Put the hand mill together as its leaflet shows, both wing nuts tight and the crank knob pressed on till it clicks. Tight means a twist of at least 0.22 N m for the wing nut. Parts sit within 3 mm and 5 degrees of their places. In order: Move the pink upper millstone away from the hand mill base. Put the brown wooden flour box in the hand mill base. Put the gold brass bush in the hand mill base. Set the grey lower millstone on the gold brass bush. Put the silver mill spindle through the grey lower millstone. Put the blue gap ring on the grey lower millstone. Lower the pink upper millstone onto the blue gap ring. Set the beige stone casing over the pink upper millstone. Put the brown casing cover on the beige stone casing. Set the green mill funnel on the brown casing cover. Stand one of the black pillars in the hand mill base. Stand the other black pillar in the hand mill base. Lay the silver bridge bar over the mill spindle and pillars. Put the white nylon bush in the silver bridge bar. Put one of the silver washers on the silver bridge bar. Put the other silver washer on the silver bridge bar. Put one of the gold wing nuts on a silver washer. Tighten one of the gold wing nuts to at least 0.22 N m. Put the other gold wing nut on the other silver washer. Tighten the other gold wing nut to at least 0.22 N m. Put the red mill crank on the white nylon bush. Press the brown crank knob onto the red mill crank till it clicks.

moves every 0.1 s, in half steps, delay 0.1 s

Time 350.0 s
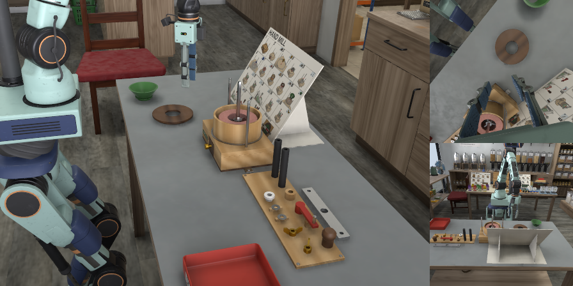C529 R477636598500600498524502597058e418512568

R431582533
R441582530502500500500e509520543
R454576523e513524543
R471564513e520524534
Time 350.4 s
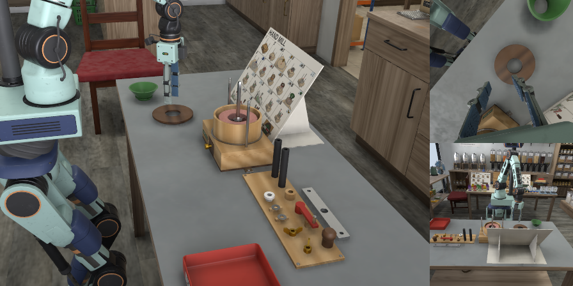C529 R463654605501600498524501597058e419515576

R486552505e525522526
R498536500e522516516
R500520500e513510509
R500508500e504504504
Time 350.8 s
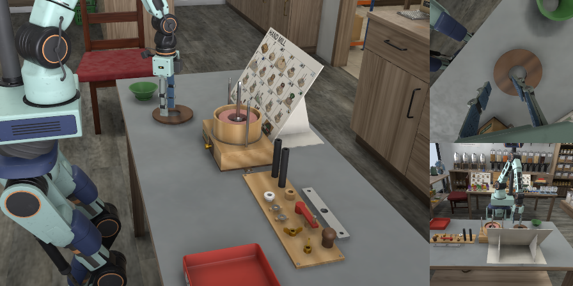C529 R460664606500600499524501597058e423520583

hold
R500500500
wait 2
R500516502
R500532504
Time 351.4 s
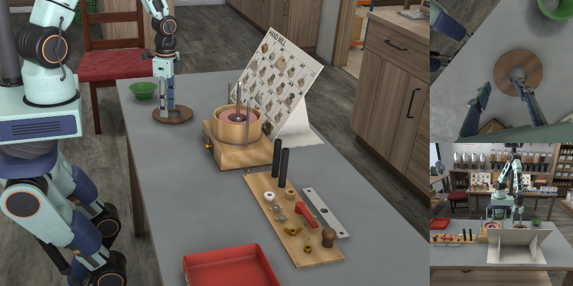C529 R460665606500600499524501597058e424521583

R502536504
R502530500
R500518498
hold
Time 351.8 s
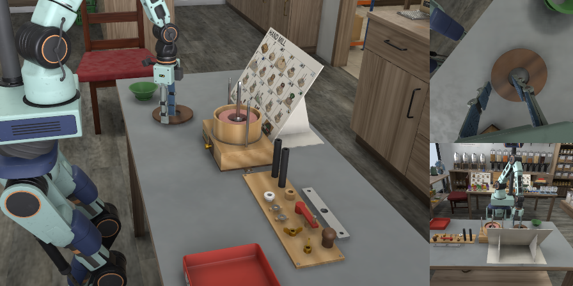C529 R461672607500600499524501597058e428525587

hold
R500500500502500500460
R500500500502500500460
R500500500500500500460
